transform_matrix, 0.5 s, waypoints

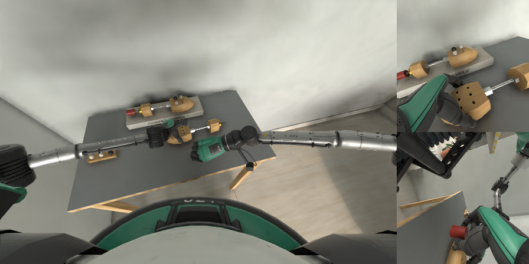R 323 10 881, 39 50 -77, -58 79 22, 14, tips 15 26 124, 15 64 125, 7 45 63, -10 42 57, -22 41 52. L 452 94 827, 12 -35 -93, -95 -31 0, 77, tips 15 1 126, 24 -90 126, 6 -91 125, -11 -43 56, -22 -42 51. Base. Head 0 54. Camera 86 0 1392, 55 0 -83, 0 -100 0
right matrix: -0.720 -0.576 0.387 0.323 -0.360 0.787 0.502 0.010 -0.593 0.222 -0.774 0.881; gripper: 0.014; thumb: 0.015 0.026 0.124; index: 0.015 0.064 0.125; middle: 0.007 0.045 0.063; ring: -0.010 0.042 0.057; little: -0.022 0.041 0.052
left matrix: 0.283 -0.952 0.115 0.452 -0.886 -0.305 -0.349 0.094 0.368 -0.004 -0.930 0.827; gripper: 0.077; thumb: 0.015 0.001 0.126; index: 0.024 -0.090 0.126; middle: 0.006 -0.091 0.125; ring: -0.011 -0.043 0.056; little: -0.022 -0.042 0.051
base: 0.000 0.000 0.000
head: 0.002 0.951

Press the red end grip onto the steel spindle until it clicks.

right matrix: -0.970 -0.113 0.213 0.388 0.032 0.817 0.576 -0.051 -0.239 0.566 -0.789 0.892; gripper: 0.000; thumb: 0.016 0.039 0.121; index: 0.017 0.052 0.122; ring: -0.011 0.043 0.056; little: -0.022 0.042 0.051
left matrix: 0.287 -0.952 0.109 0.452 -0.886 -0.307 -0.349 0.095 0.365 0.004 -0.931 0.823; gripper: 0.062; thumb: 0.017 -0.042 0.124; index: 0.022 -0.069 0.125; middle: 0.006 -0.073 0.123; ring: -0.011 -0.044 0.055; little: -0.021 -0.041 0.051
